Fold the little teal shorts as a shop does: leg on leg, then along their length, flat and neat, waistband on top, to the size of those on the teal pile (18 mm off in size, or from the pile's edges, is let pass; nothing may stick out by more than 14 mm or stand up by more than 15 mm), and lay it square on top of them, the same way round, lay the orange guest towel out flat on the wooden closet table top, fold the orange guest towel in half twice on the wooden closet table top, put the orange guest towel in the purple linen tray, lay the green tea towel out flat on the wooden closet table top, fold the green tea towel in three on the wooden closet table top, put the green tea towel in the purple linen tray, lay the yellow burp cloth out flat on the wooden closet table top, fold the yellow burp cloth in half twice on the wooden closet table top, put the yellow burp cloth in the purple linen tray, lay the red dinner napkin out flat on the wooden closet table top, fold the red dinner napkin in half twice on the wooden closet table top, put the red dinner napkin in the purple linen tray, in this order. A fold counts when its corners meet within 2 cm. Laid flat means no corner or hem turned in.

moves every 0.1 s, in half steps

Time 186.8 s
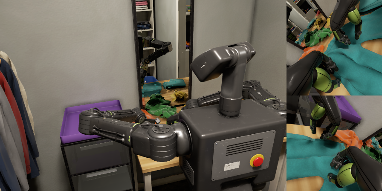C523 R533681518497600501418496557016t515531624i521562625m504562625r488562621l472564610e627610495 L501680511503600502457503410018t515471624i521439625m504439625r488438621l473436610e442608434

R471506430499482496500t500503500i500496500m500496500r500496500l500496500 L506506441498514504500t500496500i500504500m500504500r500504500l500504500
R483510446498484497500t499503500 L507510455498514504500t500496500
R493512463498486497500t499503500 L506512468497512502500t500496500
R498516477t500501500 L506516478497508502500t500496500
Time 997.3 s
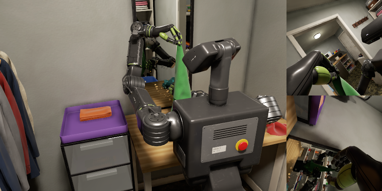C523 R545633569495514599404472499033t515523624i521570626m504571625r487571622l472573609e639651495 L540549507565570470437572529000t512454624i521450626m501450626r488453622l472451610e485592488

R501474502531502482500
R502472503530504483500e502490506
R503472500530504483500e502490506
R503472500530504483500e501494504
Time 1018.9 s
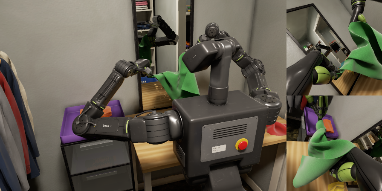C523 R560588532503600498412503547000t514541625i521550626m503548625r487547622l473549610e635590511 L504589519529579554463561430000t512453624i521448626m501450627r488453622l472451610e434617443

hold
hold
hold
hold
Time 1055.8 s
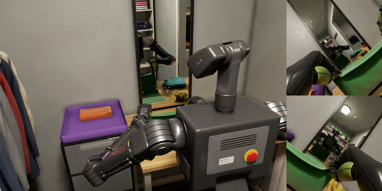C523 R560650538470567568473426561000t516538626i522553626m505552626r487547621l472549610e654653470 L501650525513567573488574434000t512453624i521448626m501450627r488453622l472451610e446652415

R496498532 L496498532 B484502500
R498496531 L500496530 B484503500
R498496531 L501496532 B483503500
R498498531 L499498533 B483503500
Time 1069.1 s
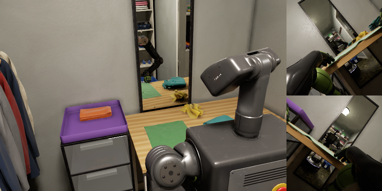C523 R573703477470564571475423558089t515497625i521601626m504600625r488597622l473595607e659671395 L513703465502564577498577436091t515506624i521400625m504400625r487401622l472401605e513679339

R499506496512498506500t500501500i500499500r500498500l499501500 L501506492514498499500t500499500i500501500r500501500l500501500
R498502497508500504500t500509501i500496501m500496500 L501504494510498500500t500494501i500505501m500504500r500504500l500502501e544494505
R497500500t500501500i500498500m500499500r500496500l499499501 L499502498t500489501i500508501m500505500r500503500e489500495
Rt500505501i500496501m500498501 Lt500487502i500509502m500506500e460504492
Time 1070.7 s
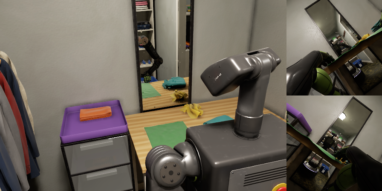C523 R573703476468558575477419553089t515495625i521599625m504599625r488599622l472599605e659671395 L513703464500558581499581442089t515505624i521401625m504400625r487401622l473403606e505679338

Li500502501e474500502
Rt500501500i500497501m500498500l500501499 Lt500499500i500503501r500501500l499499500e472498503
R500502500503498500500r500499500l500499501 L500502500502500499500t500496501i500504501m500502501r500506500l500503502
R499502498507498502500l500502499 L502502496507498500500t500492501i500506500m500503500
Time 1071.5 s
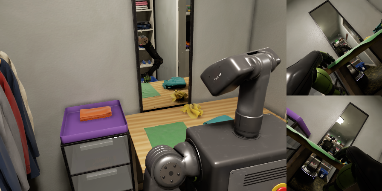C523 R573703475465553578478415548080t515501625i521596625m504597625r488593622l472594608e659671396 L513703463500553585500585447079t515497625i521404625m504403625r487406622l473407608e497678339

Rt500496499i500501500m500500501r500504500l500504498 Lr500497500
Rr500505500 Lm500502500
Rm500500499r500504500
Rt500499499i500499500m500500499r500500499l500501500 Lt500499500i501504501m500503500r500501500l500501500
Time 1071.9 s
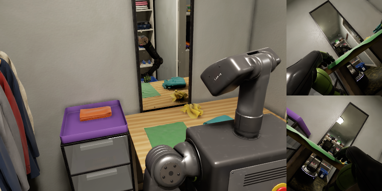C523 R573703475465553578478415548084t515498625i521597625m504597626r488597622l473595607e659671396 L513704463500553585500585447085t515502624i521403625m504403625r487403622l472403606e497678339

R500498503t500502500i500498500r500495500l500499501 L500498503t500496501i500504501m500502501r500506500l500505502
R499494506t500509501i500494501m500498500r500495500l500498501 L500496503t500488501i500508501m500504500
R498490507t500506500i500494500m500494500r500494500l500496502 L499492506t500496500i500505500m500505500r500505500l500506502
R497488510t500505500i500494500m500493500r500494500l500495501 L499488508t500498499i500505500m500505500r500506500l500505502
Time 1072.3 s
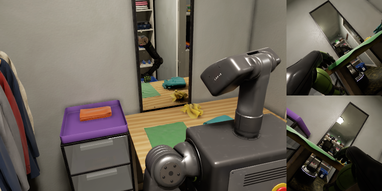C523 R573703476465553577478415548075t515504625i521593626m504595625r488591622l473592608e659671396 L513703463500553585500585447073t515494625i521407626m504406625r487409622l472408608e497678339

R497488510t500509499i500489499m500488500r500490500l500496501 L499486508t500493499i500511500m500512500r500510500l500508501
R496486508t500500499i500499500m500499500r500497500 L499486508t500498500i500501500m500504500r500503500l500504501
R496486505t500506500i500497500m500499500r500497500l500497500 L499488508t500490500i500505500m500503500r500503500l500502500
R498486507t500505500i500493500m500494500r500494500l500493500 L499488508t500496500i500505500m500506500r500506500l500504500
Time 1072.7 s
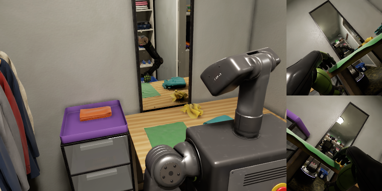C523 R572700477465553577478415548065t515508624i521587625m504589625r488585622l473587609e659671396 L513700465500553585500585447063t515491625i521413626m504413625r487415622l472414610e499679339

R498486507t500512500i500488500m500488500r500488500l500488500 L500486507t500490500i500511500m500512500r500512500l500511500
R495488506t500511500i500488500m500488500r500488500l499488500 L500486507t500490500i500511500m500512500r500512500l500510500
R495488504t500510500i500488500m500488500r500488500l500488500 L499486506t500490500i500512500m500512500r500512500l500510499
R496488505t500509500i500488500m500488500r500494500l500494500 L499488506t500490500i500512500m500512500r500506500l500509500
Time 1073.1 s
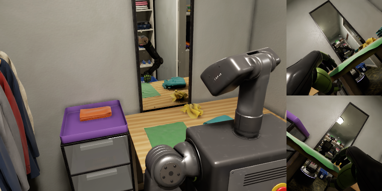C523 R571697479465553578478415548038t515521624i521573625m504575625r488571622l472573609e659671397 L513697466500553585500585447037t515479625i521427626m504427626r487429622l473426609e500679340

R498488504t500509500i500489500m500488500r500495500l500495500 L500490503t500490500i500511500m500511500r500505500l500510500
R498488501t500510500i500495500m500494500r500495500l500495500 L501488502t500495500i500506500m500506500r500505500l500505500
R500486500t500509500i500495500m500495500r500495500l500495500 L502486499t500495500i500507500m500506500r500505500l500505500
R500486500t500503500i500495500m500495500r500495500l500495500 L502486499t500496500i500506500m500505500r500505500l500505500
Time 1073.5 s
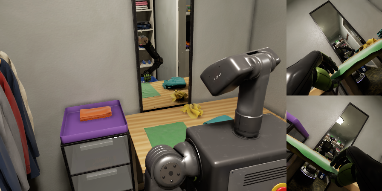C523 R571695479465553577478415548016t515532624i521563625m504564625r488564622l473566609e659670397 L514695467500553585500585447018t515471625i521438626m504438626r487436622l473435609e502679340

R499486498t500504500i500495500m500495500r500495500l500495500 L500486500t500495500i500507500m500506500r500506500l500505500
R499488498t500504500i500495500m500495500r500495500l500495500 L500488500t500494500r500505500l500505500
R499492498m500496500r500495500l500495500 L499492498i500502499m500501499r500506500l500504500
Rt500504499i500497499m500498500r500493500l500493500 Lt501486495i499509497m500505498r500509500l500508500
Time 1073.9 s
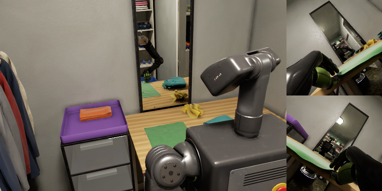C523 R571693479465553577478415548005t515537624i521556626m504557625r488557622l472559609e660670396 L514693466500553585500585447005t515463625i521445625m504443625r487444622l473442609e503679339

Rt501509497i499494498m500497499r500493500l500493500 Lt502477491i499514495m500508497r500508500l500508500
Rt499500500i500499500m500499500r500498500l500499500 Lt502483493i499510496m500506498
Rt500502501i500497501m500495500r500494500l500494500 Lt503476488i499516493m500506497
R500498503t500502501i500496500 L498498501t504472485i499519492m501507497r500502500
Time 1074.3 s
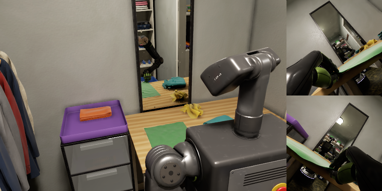C523 R571693479465553577478415548001t515539624i521554626m504555625r488552622l472555610e660670396 L514693466500553585500585447000t515459623i520446625m504448624r487450622l473449609e503679339

Rt500504500i500494499m500495500 Lt504471485
R498496501t500506500i500493498m500495500 L498496501i500520491l500501500
R498494501t500507499m500495500 L498492501t504471485i500520491m500508497r500501500
R500488503t501507498i499495499m500498499 L498488501t504470484i499521490r500501500l500502500
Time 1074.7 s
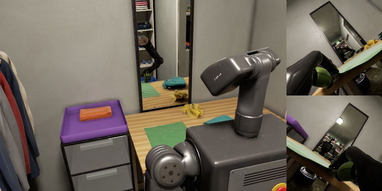C523 R571692479465553577478415548000t515539626i522552626m504550626r488548622l472549609e660670397 L514692467500553585500585447000t515458623i520446626m504448624r487452622l473450609e503679339

R500482503t501515495i498491497m500496498 L500482503
R500476503t502521492i498488496m501495497 L501476504m501508496
R500474503t503522492i499487495m501494497 L499474506m501508496
R499478506 L498478504i497521491
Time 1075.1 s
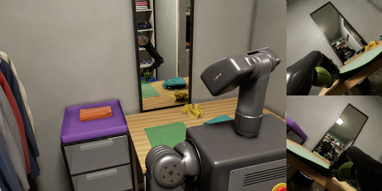C523 R571687480465553577478415548000t514540625i521551626m504550626r488548622l472549609e660670397 L514687467500553585500585447000t515457623i522447626m504449625r487453622l473451609e506679339

R498486504 L498484504
L498494501
Rt502522492 Lt505470484i498521490m501508496
R500498500
hold
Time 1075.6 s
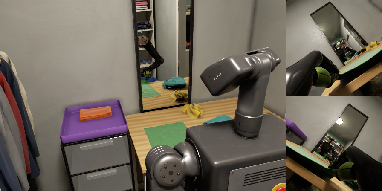C523 R571686480465553577478415548000t515541625i523552626m504550626r488548622l472549609e660669397 L513685468500553585500585447000t515457623i521447626m503449625r487453622l473451609e507679339

hold
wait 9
R497482512497500500500 L497482512497500500500
R493464525496502498500 L494464526496500501500
R491442539493502498500r500499500 L491442541493500500500
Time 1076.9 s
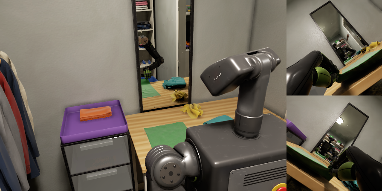C523 R571682483466554577478416550000t515541626i523552626m504550626r488547622l472549609e660670399 L513682470500554584500584446000t515457623i521447626m503449625r487453622l473451609e511680342

R491428546492500496500 L488428548490500500500e561512567
R492416543491498494500 L489420543490500500500e540510572
R493414535489500495500 L490420534488500501500e516508570
R494412522489500495500 L492416523488500501500e501506569
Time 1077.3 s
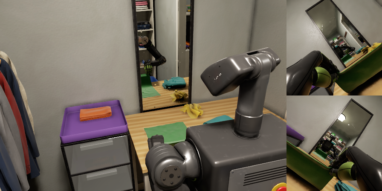C523 R569666492468560573476420555000t515541625i523552626m504550626r488547622l472549609e660665412 L511666479500560580499580440000t515457623i521447626m503449625r487453622l473451609e519683357

R495412514489500495500 L492412513489498498500e488504571
R497410510489500495500 L495410506489498498500e465502575
R498410507489500495500 L498410504488500501500i498522490e443498584
R496408505488500494500 L498408504488500501500e425488597
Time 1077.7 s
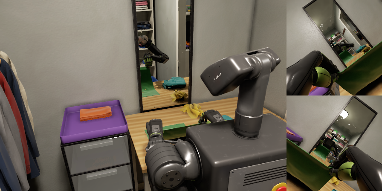C523 R569647494470567568473426561000t515541625i523552626m504550626r488547622l472549609e660657427 L510648482500567574500574433000t515457623i521447626m503449625r487453622l473451609e512683373

R495408504488500494500 L498406504487500499500e414474610
R496408501489500495500 L500406503487500499500m502509496e407458617
R497406500489500495500 L500404500487502499500e404438620
R500398493489500495500 L501398494487502499500e408416622
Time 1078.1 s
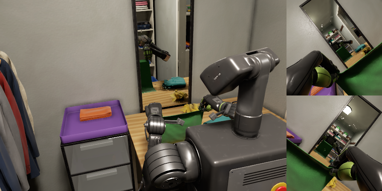C523 R568628495473574562470432567000t515541625i523552626m504550626r488547622l472549609e656646441 L510628483500573568500568427000t515457623i521447626m504449625r487453622l473451609e493674398

R502392486489500495500 L500392490488500501500e420394621
R503390480489500495500 L503388483488500501500t504470484m500509495e438380615
R503390478488498494500 L505390476487500499500e461374603
R502408476488498494500 L507408475487500499500e488392578
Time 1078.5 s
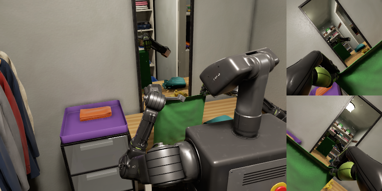C523 R569605492475579556468439572000t515541625i523552626m504550626r488547622l472549609e647630455 L511605480500579561500561421000t515456623i522447626m504449625r487453622l473451609e480650422

R502432476489500495500 L505434476488500501500e493414552
R501462482 L505464479493500500500e486446525
R501486487497500500500 L503488483e482476506
R502498489 L501498487e482490496
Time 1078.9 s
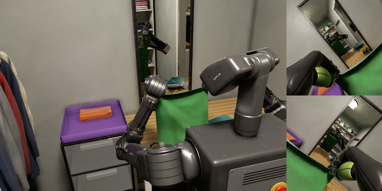C523 R569596488477583551466444576000t515541625i523552626m504550626r488547622l472549609e643622460 L512597475500583556501556417000t515456623i522447626m504449625r487453622l473451609e477637429

R503500488 L501500487e484492495
R502502489 L501500487e482494493
R501506494 L500506493e480498490
R497524512 L497524512e466510473
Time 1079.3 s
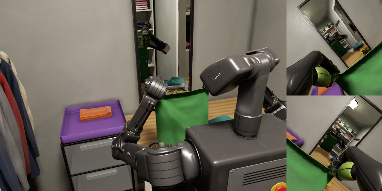C523 R570597486477583551466444576000t515541625i523552626m504550626r488547622l472549609e643622459 L512597474500582557500557418000t515456623i522447626m504449625r487453622l473451609e473636427

R494546532 L492548530e463528460
R491562546 L491562546497502500500
R491566551499500498500 L492566553
R490564557 L490562557
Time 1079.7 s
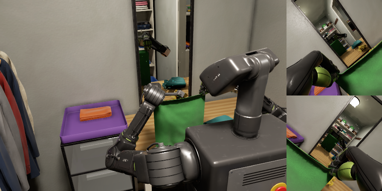C523 R568610495478583551466445576000t515541625i523552626m504550626r488547622l472549609e646631455 L510610483500583555500555417000t515456623i522447626m504449625r487453622l473451609e468644419

R488562558e509532481 L485560558500500500500
R486560559498500501500e504528485 L484558559
R485558561e495524489 L485556561498498501500
R484556563499500498500 L484558563
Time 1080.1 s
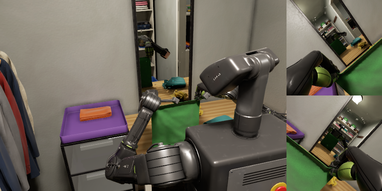C523 R565623509478584549466446577000t515541625i523552626m504550626r488547622l472549609e647638452 L507623496500584554500554416000t515456623i522447626m504449625r487453622l473451609e468651414

R486556565 L484558563499500498500
R487556564500500500500 L486558562
R486558562498500501500 L488558561500500500500
R488558561 L489560563498500501500
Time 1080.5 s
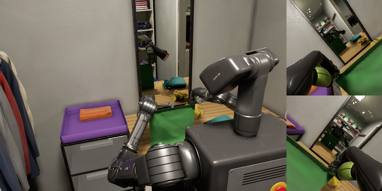C523 R562636523479585548465447577000t515541625i523552626m504550626r488547622l472549609e643642451 L504636510500585553500553415000t515456623i522447626m504449625r487453622l473451609e471654412

R486558559 L490560564
R488558561500500500500 L487558564500500500500
R486560562499500498500 L486558562
R484558563 L484556563500500500500
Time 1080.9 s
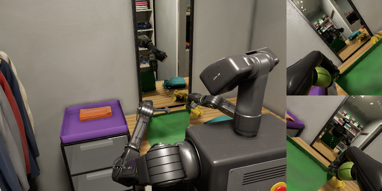C523 R559650537479586547465449578000t515541625i523552626m504550626r488547622l472549609e637645452 L501650524500586552500552414000t515456623i522447626m504449625r487453622l473451609e475654415

R487556564500502500500 L484556563
R487554564498502501500 L486556562499500498500
R488552561 L488554561
R489542550500500500500 L489542550500498500500
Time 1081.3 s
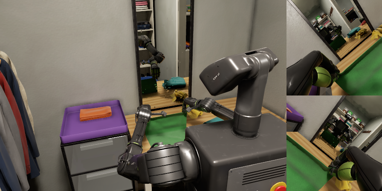C523 R556663551480587546465450579000t515542625i523552626m504550626r488547622l472549609e627644454 L498663538501586550500550414000t515456623i522447626m504449625r487453622l473451609e480651421

R493528535 L492528533
R497510517 L496510515501500502500
L501500502
hold
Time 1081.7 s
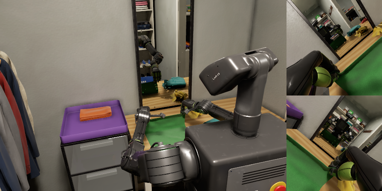C523 R555667556480586546465450579000t515542625i523552626m504550626r488547622l472549609e623643456 L497668543500586550500550414000t515456623i522447626m504450625r487453622l473451609e483650423

hold
hold
hold
hold
L500494497
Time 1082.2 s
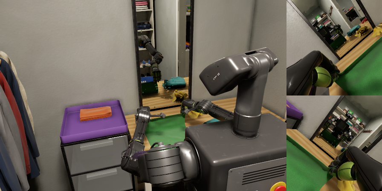C523 R555667556480586546465450579000t515542625i523552626m504550626r488547622l472549609e623643456 L497668543500586550500550414000t515456623i522447626m504450625r487453622l473451609e483650423

hold
hold
hold
hold
hold
hold
R500498497
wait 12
R505508484504500502500e514510492 L504508485504500499500
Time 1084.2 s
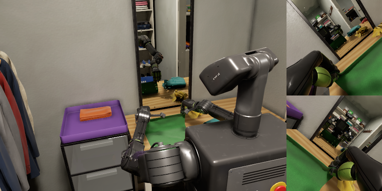C523 R555667556480586546465450579000t515542625i523552626m504550626r488547622l472549609e623643456 L497667543500586550500550414000t515456623i522447626m504450625r487453622l473451609e483650423

R511522465508500504500 L509522469510500500500
R519538444512500506500 L517536448513500501500
R525544429516500505500 L520542436517500500500
R525548422518500507500 L520548429519500499500
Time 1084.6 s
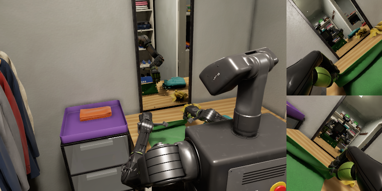C523 R559674545477581553467442574000t515541625i523552626m504550626r488547622l472549609e631655446 L500674534500581558500558419000t515456623i522447626m504450625r487453622l473451609e483661412

R522544425516500508500 L518546430517500500500
R517536438514500505500 L515534442514500499500
R513526453511500505500 L510524456510500500500
R508520464508500504500 L507516465508500501500e510522463
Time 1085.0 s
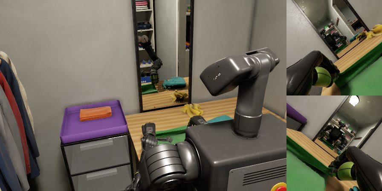C523 R562682532473574561470433568000t515541625i523552626m504550626r488547622l472549609e635668431 L503682522500575566500566425000t515456623i522447626m504450625r487453622l473451609e487672398

R505516469505500504500 L506514471507500500500e509518469
R502512476504500502500 L504512475506500501500e512514472
R503510480506500501500 L503512478506500501500e515512477
R502510486506500501500 L502512486504500499500e513510483
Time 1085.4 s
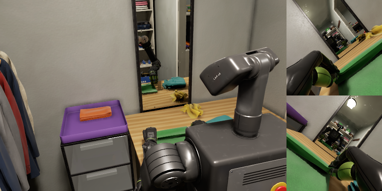C523 R563685527472572564471430565000t515541625i523552626m504550626r488547622l472549609e634672423 L504685516500571570500570429000t515456623i522447626m504450625r487453622l473451609e489676391

R500512490 L502514493504500499500e513508491
R500512493501500502500 L502512496e511506495
R499510496 L501512494e509504496
R499510496501500502500 L501510494e509504496
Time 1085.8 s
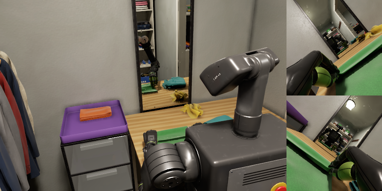C523 R563688526471570565471429564000t515541625i523552626m504550626r488547622l472549609e632674420 L505688515500570571500571430000t515456623i522447626m504450625r487453622l473451609e492677389

R500508497503500500500 L500510497503500500500e509502499
R502508496 L502508499
R500504497 L502504499
hold
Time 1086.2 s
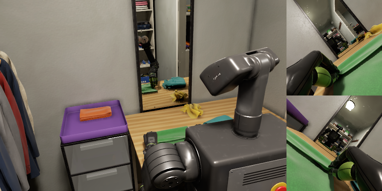C523 R563690526471570566471428564000t515541625i523552626m504550626r488547622l472549609e631675419 L505690515500569572500572431000t515456623i522447626m504450625r487453622l473451609e493678389

L499500498
hold
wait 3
L500496500
R500496500i497487495m500494497 L500494500t504471484
